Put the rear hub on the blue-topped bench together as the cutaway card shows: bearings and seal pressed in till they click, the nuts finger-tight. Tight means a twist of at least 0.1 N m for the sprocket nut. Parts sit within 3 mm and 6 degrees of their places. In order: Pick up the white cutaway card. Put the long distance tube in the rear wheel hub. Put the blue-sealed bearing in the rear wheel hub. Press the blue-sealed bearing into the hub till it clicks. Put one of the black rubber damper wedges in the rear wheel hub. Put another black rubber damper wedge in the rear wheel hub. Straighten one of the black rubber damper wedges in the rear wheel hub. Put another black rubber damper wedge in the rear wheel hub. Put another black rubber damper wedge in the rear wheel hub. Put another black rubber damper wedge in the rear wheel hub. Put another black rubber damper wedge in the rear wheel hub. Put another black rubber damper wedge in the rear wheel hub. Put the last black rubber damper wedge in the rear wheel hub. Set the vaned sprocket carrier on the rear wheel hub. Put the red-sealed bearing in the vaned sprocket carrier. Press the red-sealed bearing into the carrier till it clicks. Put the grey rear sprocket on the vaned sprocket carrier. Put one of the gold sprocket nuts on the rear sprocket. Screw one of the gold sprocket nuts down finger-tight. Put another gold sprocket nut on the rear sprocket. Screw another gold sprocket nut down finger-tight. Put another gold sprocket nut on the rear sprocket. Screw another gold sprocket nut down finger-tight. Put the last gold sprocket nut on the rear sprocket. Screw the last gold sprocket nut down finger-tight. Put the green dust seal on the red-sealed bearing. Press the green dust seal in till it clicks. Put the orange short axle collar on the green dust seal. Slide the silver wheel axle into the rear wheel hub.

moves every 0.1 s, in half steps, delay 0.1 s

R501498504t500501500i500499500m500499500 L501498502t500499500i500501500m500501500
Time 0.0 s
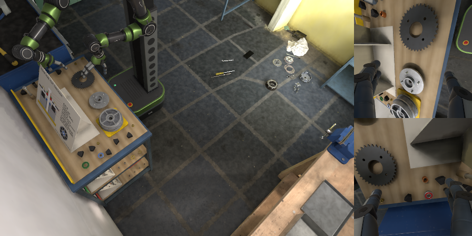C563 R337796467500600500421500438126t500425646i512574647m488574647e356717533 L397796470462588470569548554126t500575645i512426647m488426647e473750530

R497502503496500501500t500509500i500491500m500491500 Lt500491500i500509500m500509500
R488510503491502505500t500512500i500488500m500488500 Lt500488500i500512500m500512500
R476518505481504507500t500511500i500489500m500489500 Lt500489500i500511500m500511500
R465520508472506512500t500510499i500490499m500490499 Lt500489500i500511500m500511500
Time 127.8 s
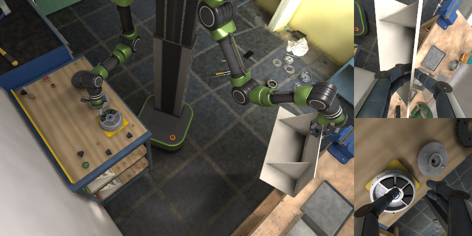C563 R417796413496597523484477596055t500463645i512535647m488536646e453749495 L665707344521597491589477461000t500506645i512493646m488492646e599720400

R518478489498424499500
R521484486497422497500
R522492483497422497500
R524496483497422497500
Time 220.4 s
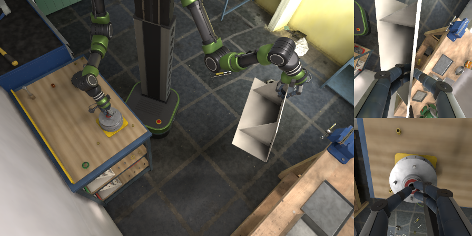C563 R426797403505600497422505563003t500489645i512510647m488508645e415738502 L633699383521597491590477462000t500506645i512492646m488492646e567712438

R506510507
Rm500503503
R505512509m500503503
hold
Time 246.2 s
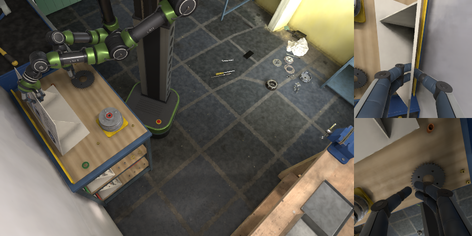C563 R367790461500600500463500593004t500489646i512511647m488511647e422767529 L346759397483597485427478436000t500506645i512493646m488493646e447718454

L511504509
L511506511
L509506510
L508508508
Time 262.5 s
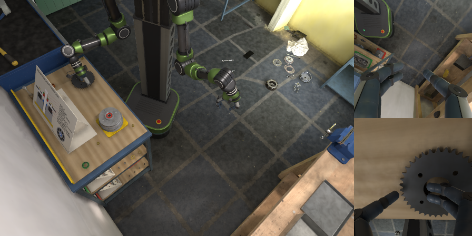C563 R377823470506600494434508575051t500465632i512533633m488533633e433765536 L589770406500600500593500464040t500529645i512472647m488472646e534764471

R501520504
hold
hold
hold
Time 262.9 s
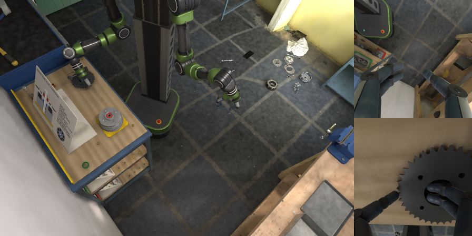C563 R377827470506600494434508575051t500465632i512533633m488533633e433765536 L589770406500600500593500464040t500529645i512472647m488472646e534764471

Rt500504498i500496498m500497498
Rt500505498m500496498
Rt500500499i500496498m500496498
Rt500499501i500502500m500501500
Rt500507498i500497499m500497499
Rt500515494i500492497m500492497
Rt500520490i500487495m500487495
Rt500518492i500488496m500488496
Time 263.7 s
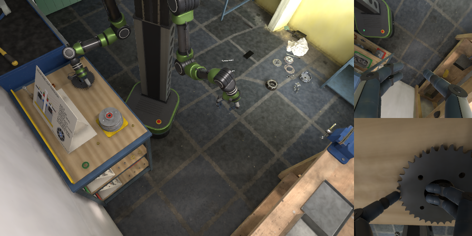C563 R377826470506600494434508575042t500470629i512530631m488530631e433765536 L589770406500600500593500464040t500529645i512472647m488472646e534764471

Rt500515493i500485495m500485495 L499498502
hold
Rm500486495
Ri500487495m500487495
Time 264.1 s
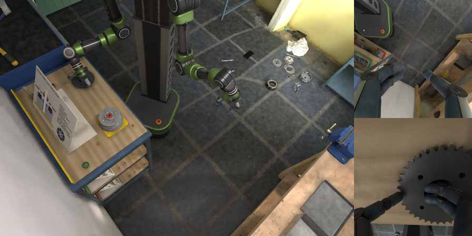C563 R377826470506600493434509575037t500473628i512527630m488527630e433765536 L589770406500600500593500464040t500529645i512472647m488472646e534764471

hold
R499498502
R499494502
R499490502
R498484501
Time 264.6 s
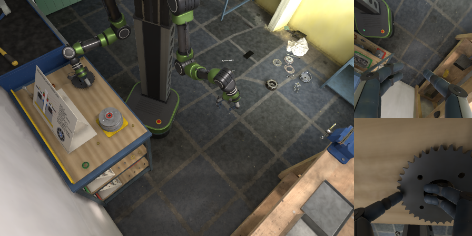C563 R377826470506600493434509575037t500473628i512527630m488527630e433765536 L589770406500600500593500464040t500529645i512472647m488472646e534764471

R498480501
R498476501
R501476502
R501474502
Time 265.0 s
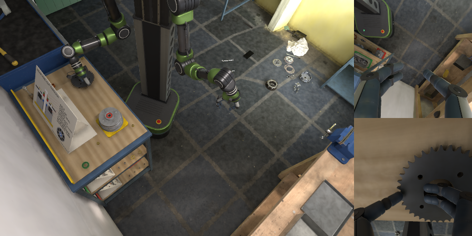C563 R377823470506600493434509575037t500473628i512527631m488527631e433765536 L589770406500600500593500464040t500529645i512472647m488472646e534764471

R501480502503500503500
R499486502
hold
hold
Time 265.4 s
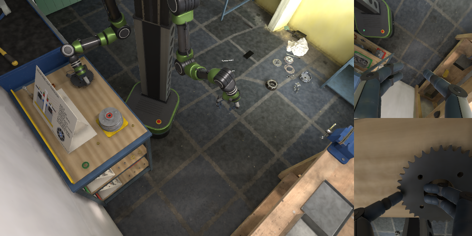C563 R377821470505600494434508575037t500473628i512527631m488527631e433765536 L589770406500600500593500464040t500529645i512472647m488472646e534764471

hold
R501480502
R501464502502498501500
R501444502500494500500
R502432499500490500500
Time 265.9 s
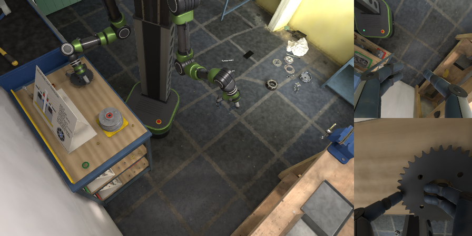C563 R377816470506600494433508574037t500473628i512527631m488527631e433765536 L589770406500600500593500464040t500529645i512472647m488472646e534764471

R505424495500488500500
R511420489500486500500
R521420478500484500500
R534422466499482498500
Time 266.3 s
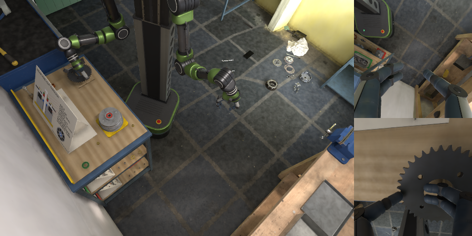C563 R378805469507600493428509569037t500473628i512527631m488528631e431765535 L589770406500600500593500464040t500529645i512472647m488472646e534764471

R549432447499478498500t500516492
R563442430499476498500
R575460419499474498500
R579474413499472496500
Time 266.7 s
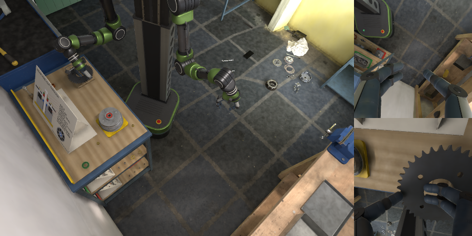C563 R387794459509599494420511559037t500473628i512527631m488528631e426766533 L589770406500600500593500464040t500529645i512472647m488472646e534764471

R583486410499472496500
R583492410498472494500
R583496410497472497500
R582496408497472497500
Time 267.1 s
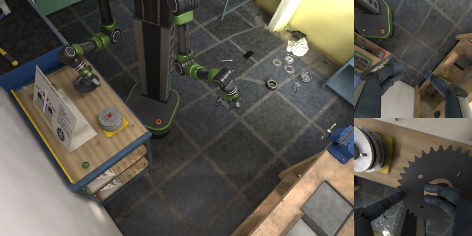C563 R404792440513599495410514542037t500473628i512528631m488528631e417767524 L589770406500600500593500464040t500529645i512472647m488472646e534764471

R582496408497472497500
R584494408499474496500
R584496408499474496500
R582496408499474496500
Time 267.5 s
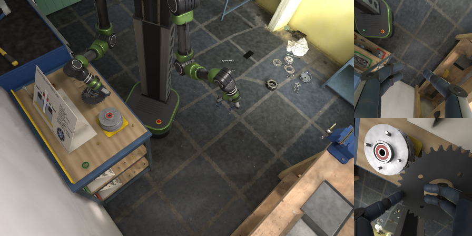C563 R417792426516599497406516528037t500473628i512528631m488528631e414766514 L589770406500600500593500464040t500529645i512472647m488472646e534764471

R581496411499474496500
R578494414497478497500
R570494424498480499500
R557496436498484499500
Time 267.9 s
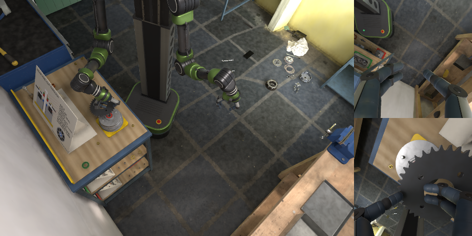C563 R433793408519598499403519512037t500473628i512528631m488528631e414762495 L589770406500600500593500464040t500529645i512472647m488472646e534764471

R538506456499488498500
R520514476
R508514492
hold
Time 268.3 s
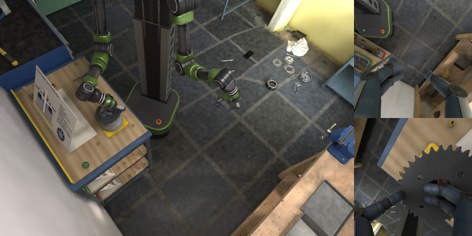C563 R439795402521598501402521507037t500473628i512528631m488528631e415760488 L589770406500600500593500464040t500529645i512472647m488472646e534764471

R498496501499500502500
hold
hold
R499496502499500502500
hold
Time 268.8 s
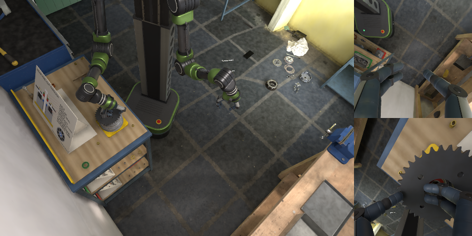C563 R439795402521598500402521507037t500473628i512528631m488528631e415760488 L589770406500600500593500464040t500529645i512472647m488472646e534764471

hold
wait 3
R497496503499500502500
R497500503
R497504503499498504500
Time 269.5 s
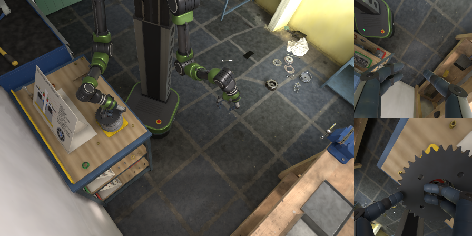C563 R438796402521598499402521507037t500473628i512528631m488528631e415760489 L589770406500600500593500464040t500529645i512472647m488472646e534764471

R499508502
R499508502
R499508502
R499506504499500502500
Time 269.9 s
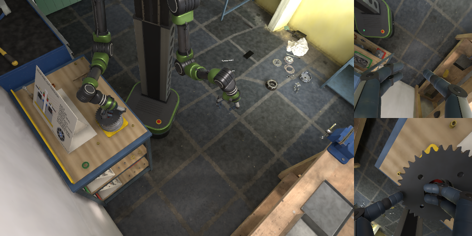C563 R438798402520598499402520506037t500473628i512528631m488528631e415760489 L589770406500600500593500464040t500529645i512472647m488472646e534764471

R499506504
R499506504
R499506502
R499504502
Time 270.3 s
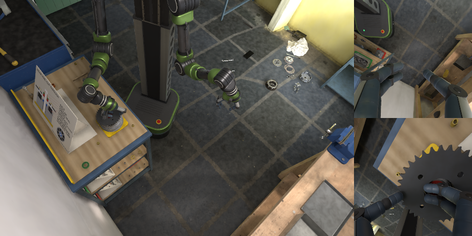C563 R438800402519598499402520506037t500473628i512528631m488528631e415760489 L589770406500600500593500464040t500529645i512472647m488472646e534764471

hold
hold
hold
R499500502500500500500t500511495i500491497m500491497
Rt500503499i500498499m500498499
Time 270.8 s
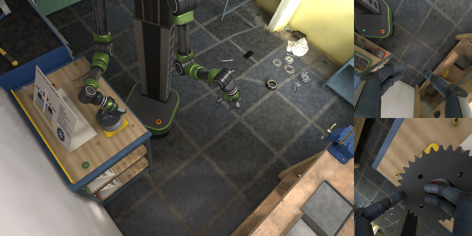C563 R438801402519598499402519506037t500473628i512528631m488528631e415760489 L589770406500600500593500464040t500529645i512472647m488472646e534764471

Rt500499500i500501500m500501500
Rt500497500i500502499m500502499
Rt500496500i500503499m500503499
Rt500496501i500503500m500504500
